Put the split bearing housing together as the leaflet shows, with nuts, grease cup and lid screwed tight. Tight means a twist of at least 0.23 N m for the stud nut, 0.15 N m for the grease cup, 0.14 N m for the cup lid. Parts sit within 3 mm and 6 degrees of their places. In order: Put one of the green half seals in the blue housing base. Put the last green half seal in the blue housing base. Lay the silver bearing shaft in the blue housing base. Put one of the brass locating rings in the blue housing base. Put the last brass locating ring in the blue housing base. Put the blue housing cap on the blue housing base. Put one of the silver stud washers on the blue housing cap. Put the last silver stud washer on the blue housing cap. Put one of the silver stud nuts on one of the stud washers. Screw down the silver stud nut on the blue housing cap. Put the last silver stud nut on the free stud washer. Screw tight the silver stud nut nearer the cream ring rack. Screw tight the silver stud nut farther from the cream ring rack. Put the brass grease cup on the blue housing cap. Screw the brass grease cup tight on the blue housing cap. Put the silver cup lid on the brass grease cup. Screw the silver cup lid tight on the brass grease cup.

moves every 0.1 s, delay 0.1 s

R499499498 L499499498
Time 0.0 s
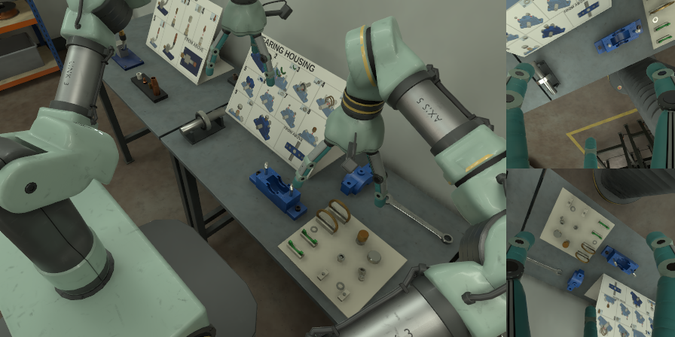C549 R544618349500600500431500572142t500418647i571541647m429541647e570579287 L498609423500600500569500428142t500582647i571459647m429459647e431567408

B501503501
B503511503
R499499500 L499499500 B506521506
B508532509
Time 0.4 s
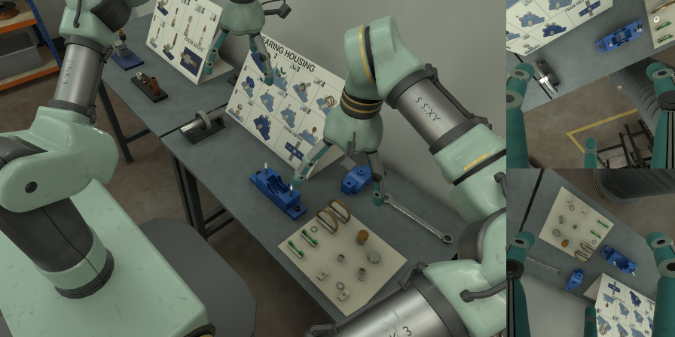C549 R542618352499600500430499571142t500418647i571541647m429541647e568579291 L496608425500600500570501428142t500582647i571459647m429459647e428567412

B511542511
B513551514
B515557516
B516562517
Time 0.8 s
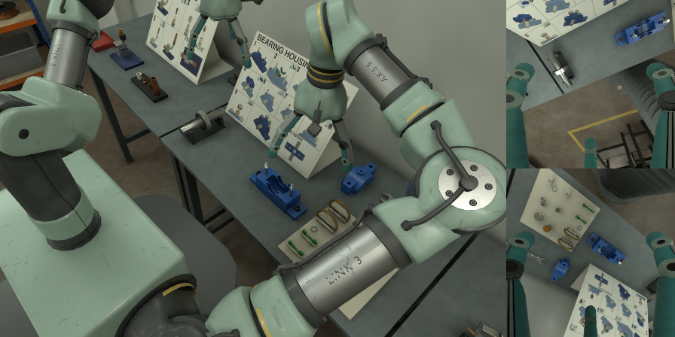C549 R528619375500600500427500569142t500418647i571541647m429541647e557579314 L479609447500600500573500431142t500582647i571459647m429459647e413568429

B517564517
B516565517
B516563517
B515559517
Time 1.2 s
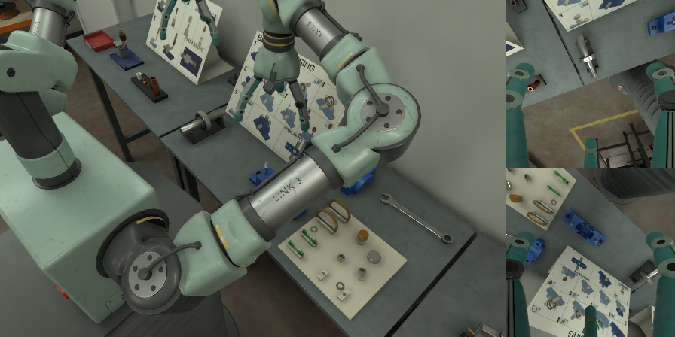C549 R510619403500600500424500565142t500418647i571541647m429541647e542579343 L458609471500600500576500435142t500582647i571459647m429459647e392567451

B514554515
B512547513
B510538510
B507527508
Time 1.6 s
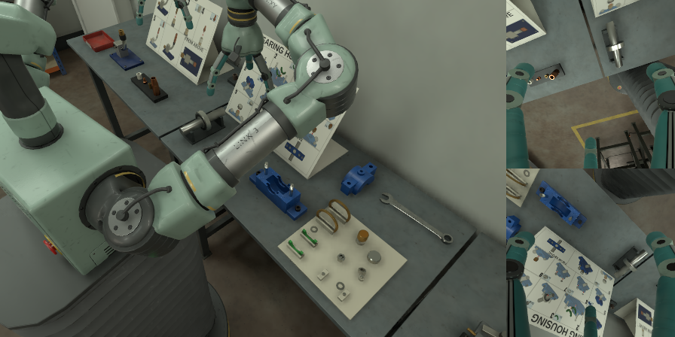C549 R496619422500600499422500562142t500418647i571541647m429541647e532579360 L441609489500600499578499438142t500582647i571459647m429459647e379567463

B505517505
hold
hold
hold
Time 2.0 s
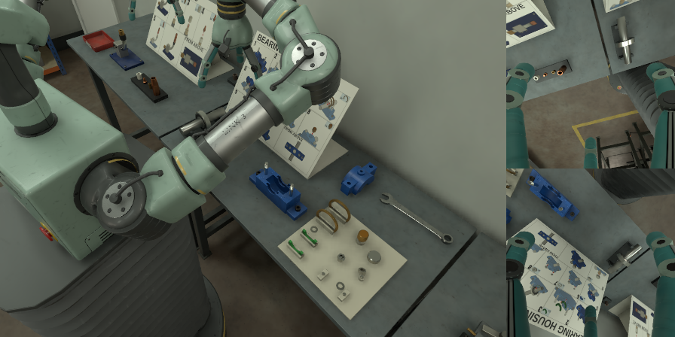C549 R492618427500600500421500561142t500418647i571541647m429541647e527579368 L437609493500600500579500439142t500582647i571459647m429459647e373567469

hold
hold
hold
hold
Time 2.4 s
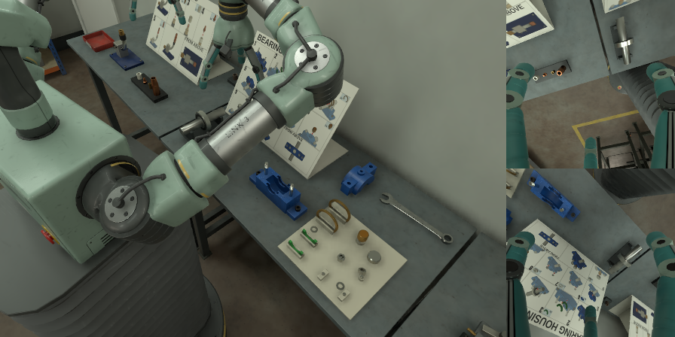C549 R492619427500600500421500561142t500418647i571541647m429541647e527579369 L437609493500600500579500439142t500582647i571459647m429459647e372567469

hold
hold
hold
hold
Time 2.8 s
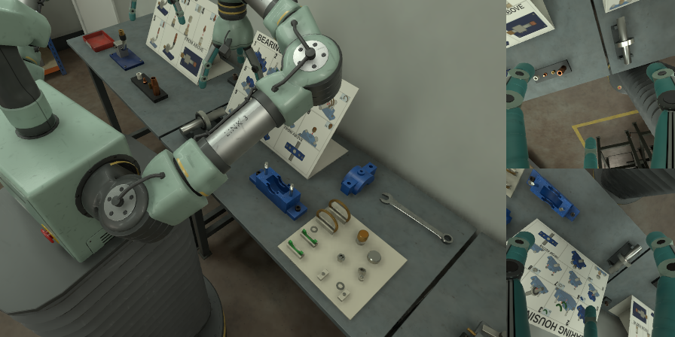C549 R492619427500600500421500561142t500418647i571541647m429541647e527579369 L437609493500600500579500439142t500582647i571459647m429459647e372567469

hold
R506509487500504500500t500502500i499499500m501499500 L483501507500496500500
R514519473501507499500t500510500i492495500m508495500 L467504515500491500500
R522529458501511499500t500512500i490494500m510494500 L449507522500486500500
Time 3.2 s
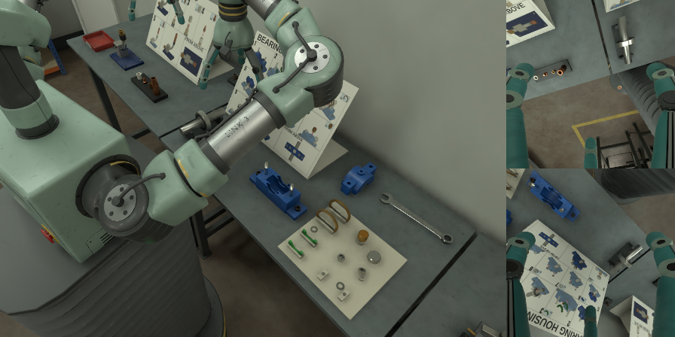C549 R494621424500600500423500564141t500422647i568539647m432539647e529581366 L433609495500600500581500441142t500582647i571459647m429459647e369568470

R526532449501513499500t500510500i491495500m509495500 L440510524500484500500
R529535445501515499500t500507499i491495499m509495499 L434511524500483500500
R530537445501515499500t500506500i491495500m509495500 L431512525500482500500
R531539446501515499500t500505500i490495500m510495500 L430513525500482500500
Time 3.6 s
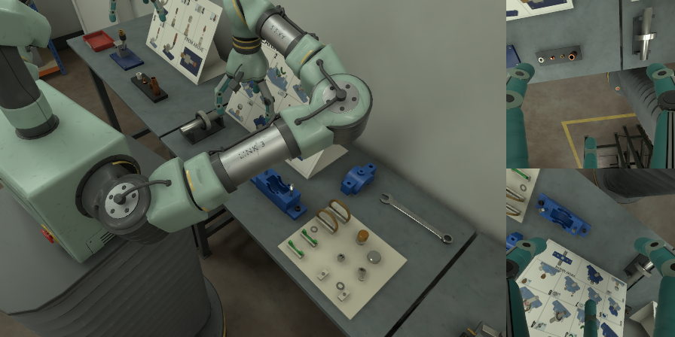C549 R503632408501600502433500575113t500434647i555532647m445532647e540590351 L413613503500600500590499457142t500582647i571459647m429459647e353572471

R531540446501515499500t500506500i490494500m510494500 L428514525500482500500
R531538445501516499500t500507500i490494500m510494500 L426513521501482501500
R530536445501516498500t500508500i490494500m510494500 L425511515500482501500
R528535446502515498500t500508500i490494500m510494500 L424508509500482501500
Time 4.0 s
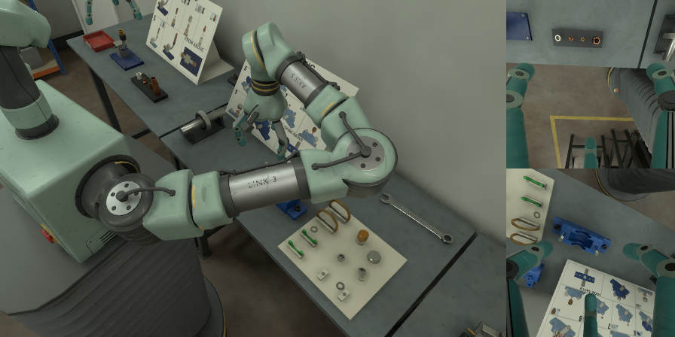C549 R513645392503600503447499585089t500442647i543525647m457525647e546601331 L390617511500600500597500476142t500582647i571459647m429459647e336578468

R528535448502515499500t500508500i491495500m509495500 L425505504500482500500e455521487
R529536449502515499500t500508500i496498500m504498500 L430502502500483500500e460521487
R531537449501515499500t500509500i497498500m503498500 L437499500500484501500e466518487
R531537449501515499500t500501500i496498499m504498499 L447498500500487501500e475514489
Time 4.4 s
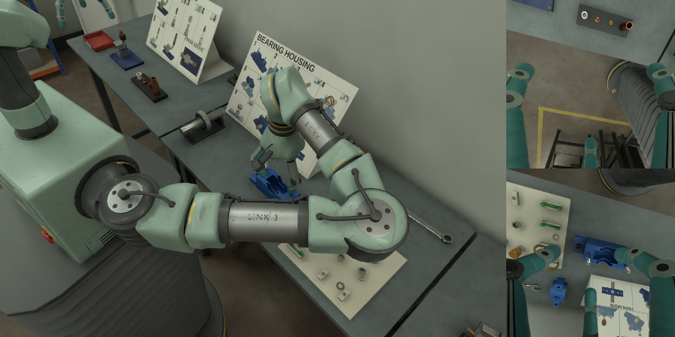C549 R522656376505600505462498592071t500453647i536521647m464521647e545610309 L367619512501600500600499495142t500582647i571459647m429459647e322585463

R529536450501514499500t500508499i486492497m514492497 L458498500500489501500e482511492
R525532454502513499500t500505500i499500500m501500500 L473498500
R522528460502511499500i503502501m497502501
R517522468501509499500t500502500
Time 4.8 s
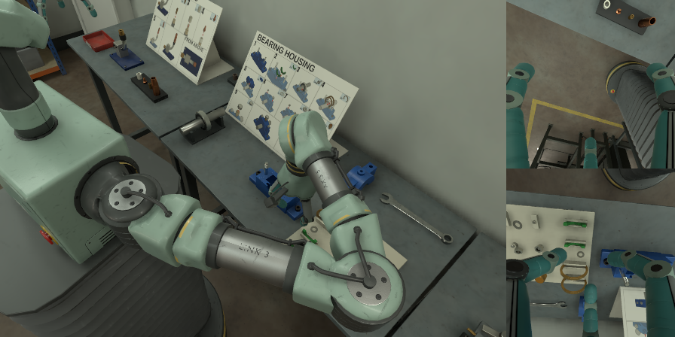C549 R531667361506600505476496597060t500459647i531518646m469518646e539616289 L356619512501600500600499505142t500582647i571459647m429459647e317588461

R513517476501507500500 L498499499
R508510485
R504505492
hold
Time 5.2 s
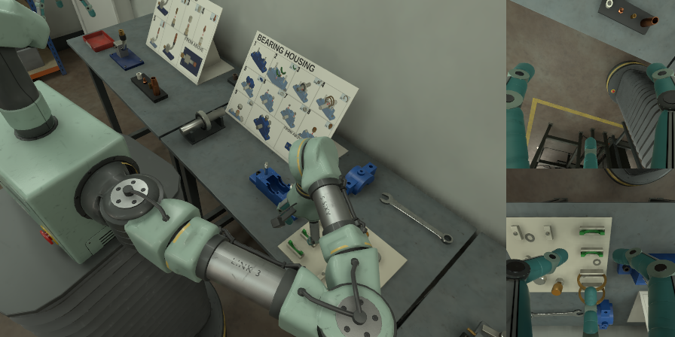C549 R535672355506600506482495598063t500460646i534520647m466520647e536618282 L356619512500600500600500505142t500582647i571459647m429459647e317588461

hold
R499499499
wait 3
R499498499 L499497498
R499498498
L499497498
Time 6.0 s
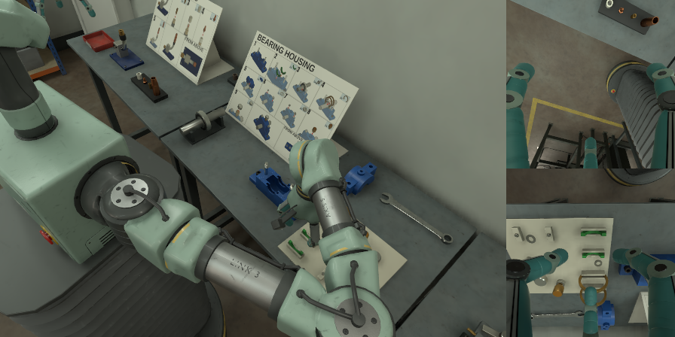C549 R535672355506600506482495598064t500460646i534520647m466520647e535618281 L356619512500600500600500505142t500582647i571459647m429459647e317588461

hold
hold
R498512501
R497526503
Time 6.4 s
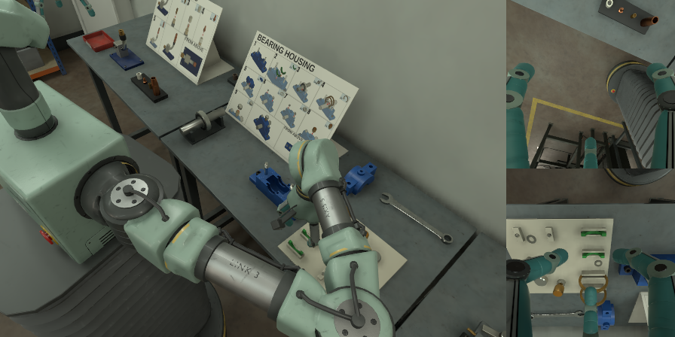C549 R535672355506600506482495598064t500460646i534520647m466520647e535618281 L356618512500600500600500505142t500582647i571459647m429459647e317587461

R496537503
R496539502500499499500
R496537501
R497532501
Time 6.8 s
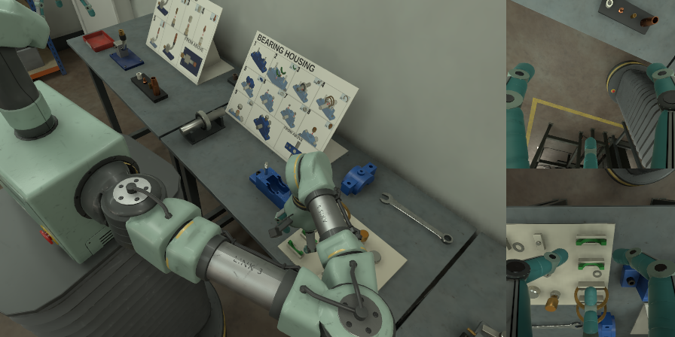C549 R534683356507600506482496598064t500460646i534520647m466520647e536620282 L356618512500600500600500505142t500582647i571459647m429459647e317587461

R498526500
R500519499
hold
R500505498
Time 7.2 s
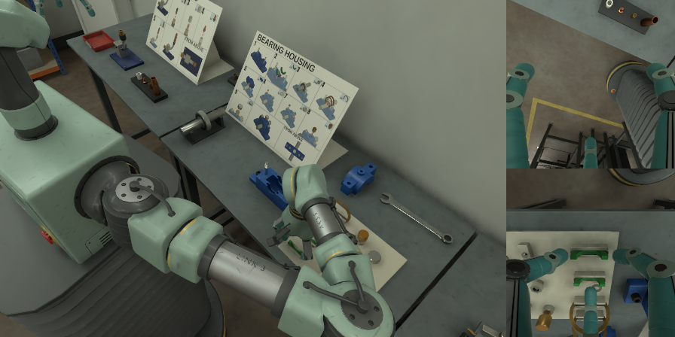C549 R533692356507600506481496598064t500460646i534520647m466520647e536622283 L356618512500600500600500505142t500582647i571459647m429459647e317587461

hold
hold
hold
Rt500504500i496498500m504498500
Rt500512500i490494500m510494500
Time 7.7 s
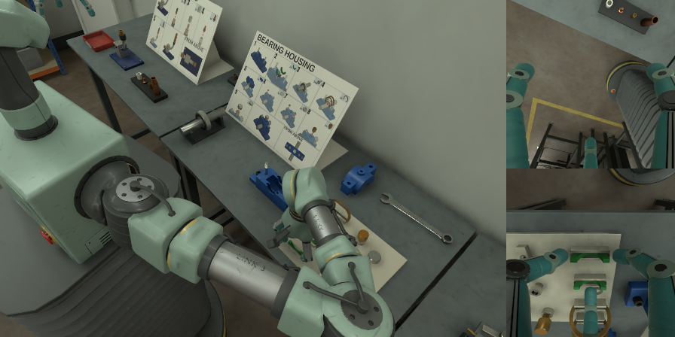C549 R533693356507600506481496598063t500460646i534520647m466520647e536622283 L356618512500600500600500505142t500582647i571459647m429459647e317587461

Rt500509500i493496500m507496500
Rt500503499i495497498m505497498
R500496500t500502498i495496497m503498498
R500481500t500506498i493494497m505497498
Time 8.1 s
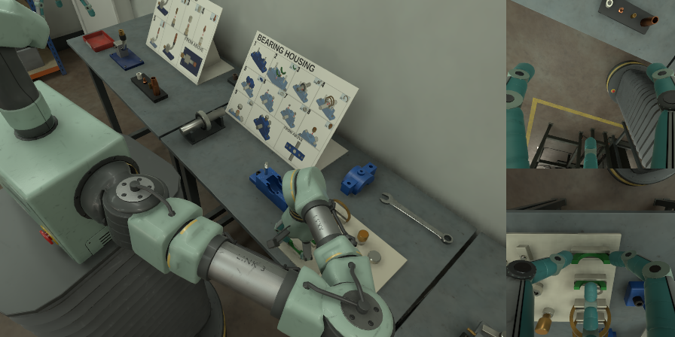C549 R533692356507600506481496598049t500466647i528518647m474515646e536622283 L356618512500600500600500505142t500582647i571459647m429459647e317587461

R500462501i494494499
R500443502i495494499
R499433505
R493435518
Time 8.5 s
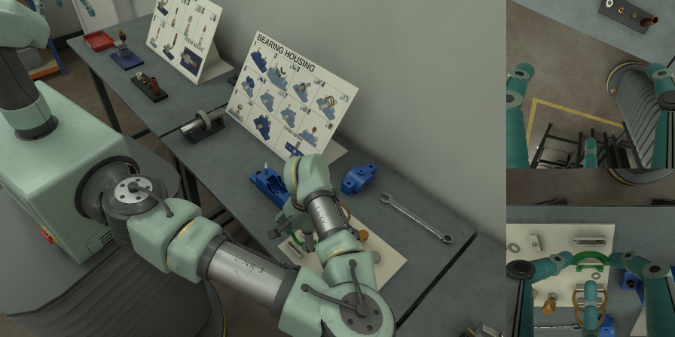C549 R534678357507600506481495598045t500467646i527518647m478513645e536619283 L356618512500600500600500505142t500582647i571459647m429459647e317587461

R486445534501500499500e520484543 Le502500502
R480463551t500505499i495492498
R477479563502500498500
R475492568502500498500
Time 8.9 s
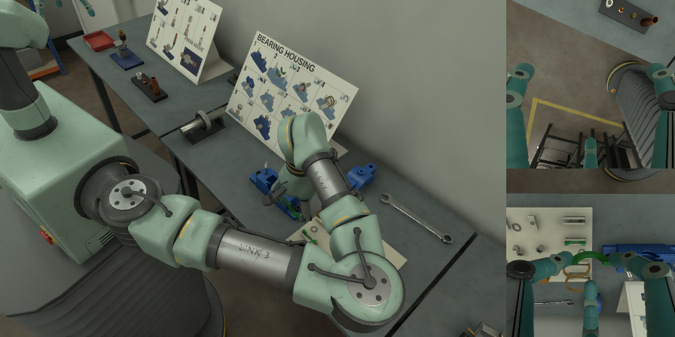C549 R529664370508599507481495598045t500466646i527518647m478513645e543615299 L356618512500600500600500505142t500582647i571459647m429459647e317588461

R474500569502500497500
R476511565502500497500
R479521558502500498500
R485532541502500498500
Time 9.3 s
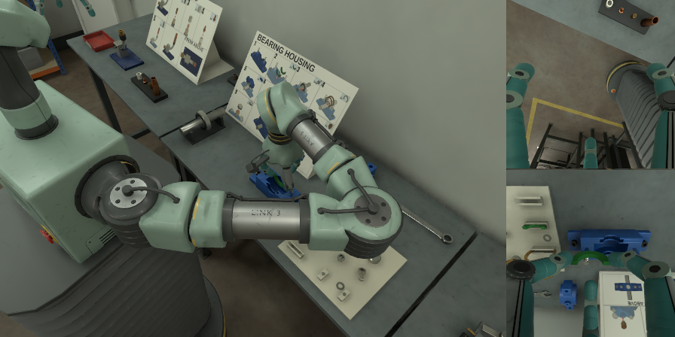C549 R521666392511599508481494598045t500466646i528517647m478513645e547615325 L356619512500600500600500505142t500582647i571459647m429459647e316588461

R491538524502500499500e500520528
R496536509i496492498
R499530502
R500518500
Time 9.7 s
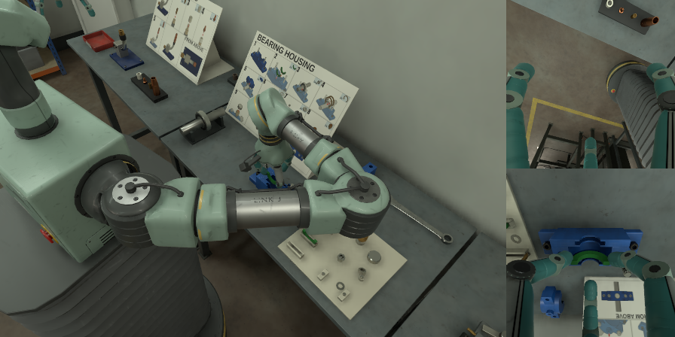C549 R519678398512599509481493598045t500466646i528517647m478513645e547621332 L356618512500600500600500505142t500582647i571459647m429459647e316588461

hold
hold
R500500499
hold
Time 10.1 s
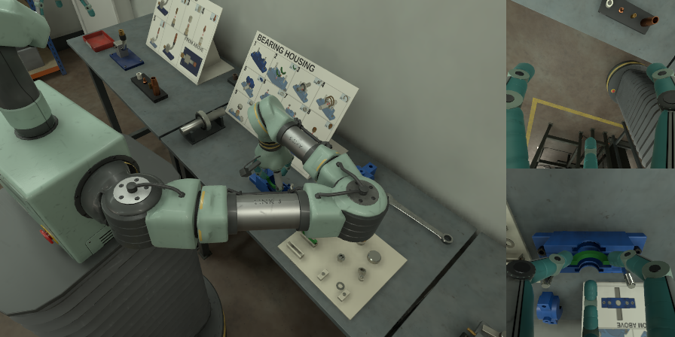C549 R519680398512599510481493598045t500466646i528517647m478513645e547622332 L355619512500600500600500505142t500582647i571459647m429459647e316588461

hold
hold
hold
R501499498 L500498498
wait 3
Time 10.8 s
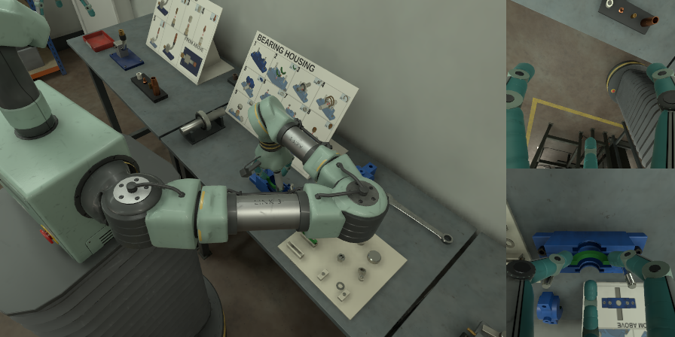C549 R519680398512599510481493598045t500466646i528517647m478513645e547623331 L356618512500600500600500505142t500582647i571459647m429459647e316588461

hold
R501501498500500501500
R501503497499500502500
R501505498
R500506498498500502500
R500506499499500502500
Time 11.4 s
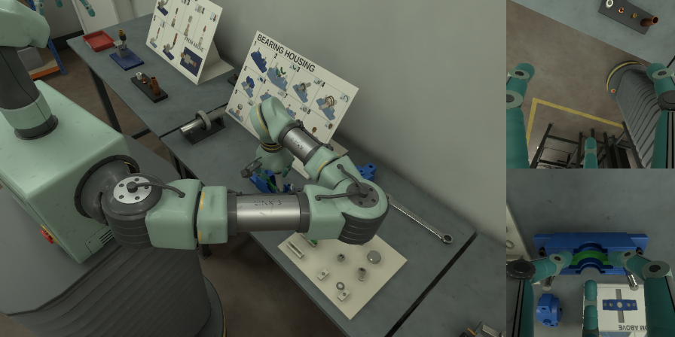C549 R519681398511599509481493598045t500466646i528517647m478513645e547623331 L356618512500600500600500505142t500582647i571459647m429459647e316588461

R499507499
R500506499
R500505498
R500503498
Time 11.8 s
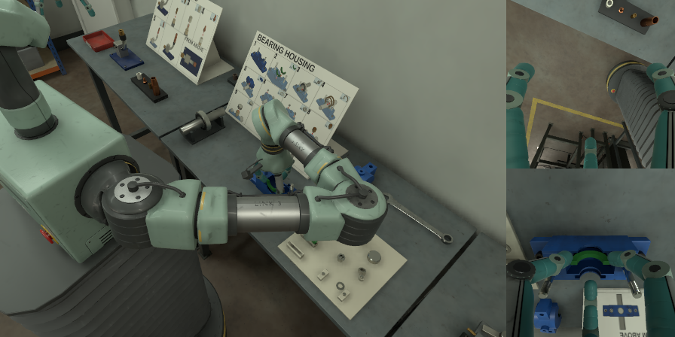C549 R519684398509599508481494598045t500466646i528517647m478513645e547625331 L356618512500600500600500505142t500582647i571459647m429459647e316588461

hold
hold
Rt500505499i497495499
Rt500502500i499498500
Rt500499500i501500500m499500500
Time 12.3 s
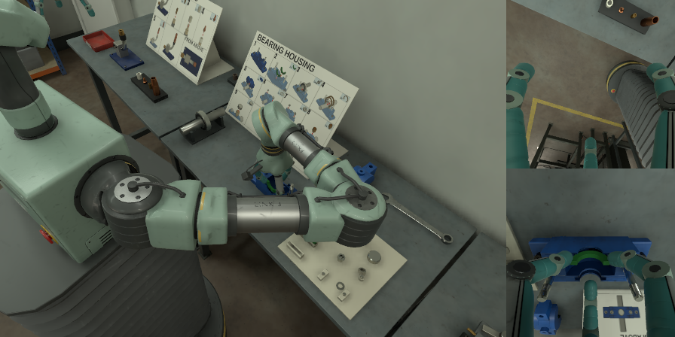C549 R519684398509599508481494598045t500466647i528517646m478513645e547625331 L355618512500600500600500505142t500582647i571459647m429459647e316588461

Rt500498500i502501500m498501500
Rt500496500i503501500m496502500
Rt500496500i504502500m496502500
Rm497502500
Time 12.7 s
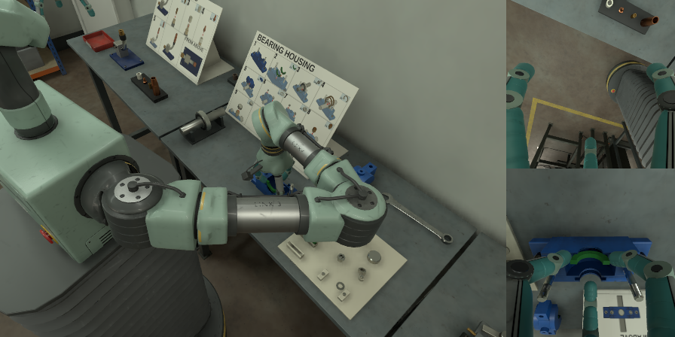C549 R519684398509599508481494598051t500463646i529518646m475514645e547625331 L356618512500600500600500505142t500582647i571459647m429459647e316588461

Rt500497500i504502500
Ri504501501
Rt500498500i504501501
Rt500498500
